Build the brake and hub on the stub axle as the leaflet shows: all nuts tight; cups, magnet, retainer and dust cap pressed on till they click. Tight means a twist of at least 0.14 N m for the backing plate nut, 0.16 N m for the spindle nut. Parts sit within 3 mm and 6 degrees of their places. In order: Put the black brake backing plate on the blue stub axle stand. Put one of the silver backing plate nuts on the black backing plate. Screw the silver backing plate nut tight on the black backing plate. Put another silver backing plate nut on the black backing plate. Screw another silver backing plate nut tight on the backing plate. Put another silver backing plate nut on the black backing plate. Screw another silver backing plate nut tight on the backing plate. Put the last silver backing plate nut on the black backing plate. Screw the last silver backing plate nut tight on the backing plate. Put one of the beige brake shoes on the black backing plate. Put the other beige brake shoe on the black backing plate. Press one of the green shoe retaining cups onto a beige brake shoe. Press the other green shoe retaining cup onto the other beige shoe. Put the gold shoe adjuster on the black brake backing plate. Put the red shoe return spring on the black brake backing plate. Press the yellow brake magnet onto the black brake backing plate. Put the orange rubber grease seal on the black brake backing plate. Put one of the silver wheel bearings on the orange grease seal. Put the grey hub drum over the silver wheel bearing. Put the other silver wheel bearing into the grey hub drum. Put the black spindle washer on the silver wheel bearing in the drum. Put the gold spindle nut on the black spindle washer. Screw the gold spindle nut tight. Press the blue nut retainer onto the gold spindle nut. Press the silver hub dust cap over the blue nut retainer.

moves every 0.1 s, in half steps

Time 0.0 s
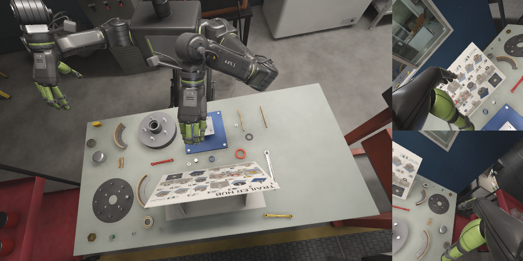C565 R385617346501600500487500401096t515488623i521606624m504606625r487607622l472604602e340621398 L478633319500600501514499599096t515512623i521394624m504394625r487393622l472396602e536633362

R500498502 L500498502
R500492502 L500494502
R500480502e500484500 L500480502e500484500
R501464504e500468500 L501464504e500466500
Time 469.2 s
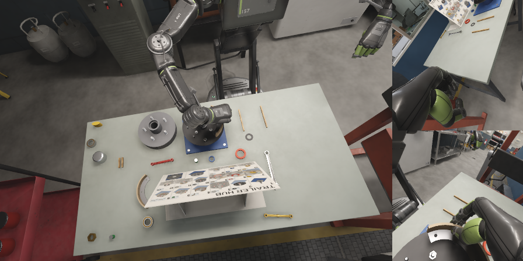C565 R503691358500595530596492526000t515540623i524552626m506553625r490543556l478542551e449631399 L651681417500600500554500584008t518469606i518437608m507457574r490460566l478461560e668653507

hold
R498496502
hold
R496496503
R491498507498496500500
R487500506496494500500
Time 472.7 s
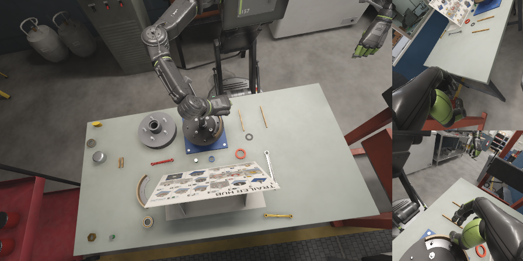C565 R501673358499596528596493528018t515530624i524563625m506563625r490540565l478540558e446625400 L651681417500600500554500584008t518469606i518437608m507457574r490460566l478461560e668653507

R498394502e504454499
R500404502e508458497
R500424502l501499501
R500444502
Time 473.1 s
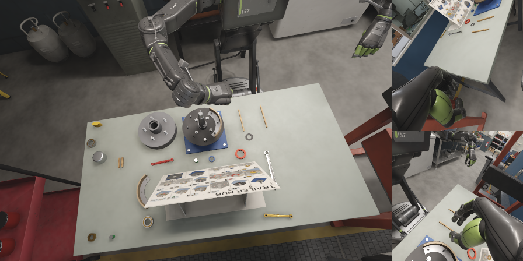C565 R501655358499596528596493528018t515530624i524563625m506563625r490540566l479539559e447616401 L651681417500600500554500584008t518469606i518437608m507457574r490460566l478461560e668654507

R498468502502500500500
hold
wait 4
R500500502
hold
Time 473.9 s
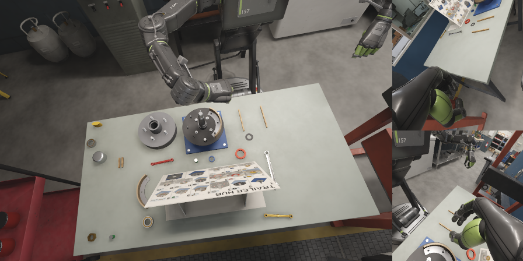C565 R501652358499596529596493528018t515530624i524563625m506563625r490540566l479539560e447615401 L651681417500600500554500584008t518469606i518437608m507457574r490460566l478461560e668654507

hold
hold
B501498500
B502492500
B504484500
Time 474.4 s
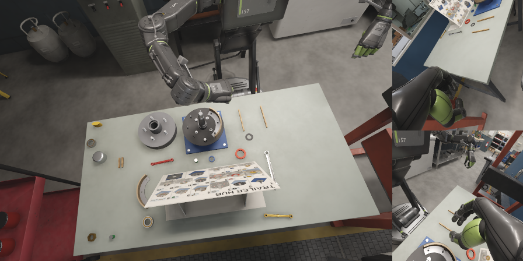C565 R500652358498596529596493528018t515530624i524563625m506563625r490540566l479539560e446615400 L650681417499600500554500584008t518469606i518437608m507457574r490460566l478461560e667654507

B507475500
B509467500
B511460500
B513453500
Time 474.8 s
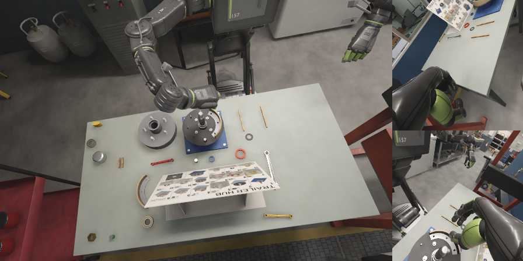C565 R487653352499596529596493528018t515530624i524563625m506563625r490540566l479539560e433615395 L637681411500600500554500584008t518469606i518437608m507457574r490460566l478461560e654653501

B514447499
B515443499
B517439500
B518436500
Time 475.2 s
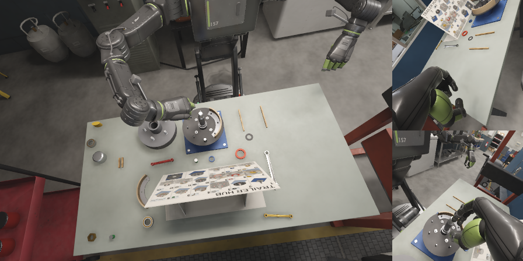C565 R463652343499596529596493528018t515530624i524563625m506563625r490540566l479539560e410615385 L613681401500600500554500584008t518469606i518437608m507457574r490460566l478461560e631654491

B518435500
B518434500
B518434500
B517436500
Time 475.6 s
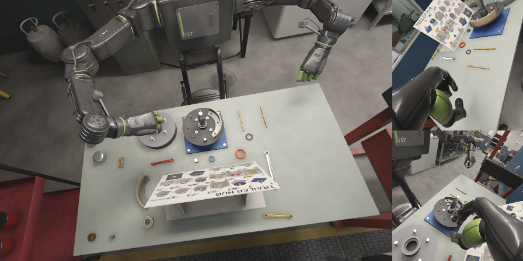C565 R436653331499596529596493528018t515530624i524563625m506563625r490540566l479539560e383615374 L586681390500600500554500584008t518469606i518437608m507457574r490460566l478461560e604654480

B516440499
R500498504 B515444499
B514449500
B513455500
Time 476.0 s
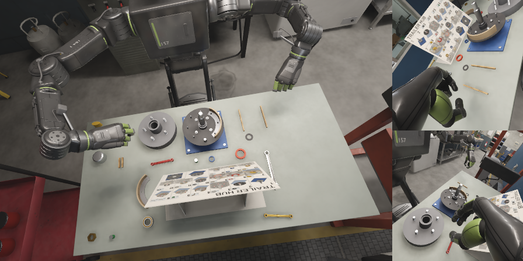C565 R412653322499596529596493528018t515530624i524563625m506563625r490540566l479539560e359615364 L562681380500600500554500584008t518469606i518437608m507457574r490460566l478461560e580654470

B511463500
B508469500
B506478500
B504486500
